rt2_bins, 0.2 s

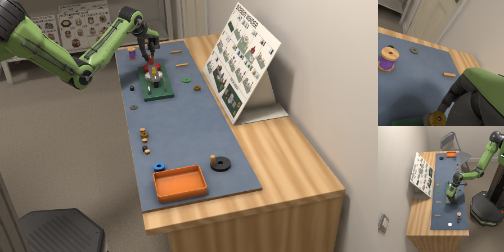R 642 -70 76, 1 -2 -100, 96 28 0, 14, tips 15 28 124, 15 68 125, 6 44 70, -10 41 62. Base. Camera -372 -1304 780, 58 60 -55, 68 -73 -6

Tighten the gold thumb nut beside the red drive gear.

0 128 128 128 128 128 128 220 120 130 128 135 126 128 128 128 128 128 128 128 128 128 128
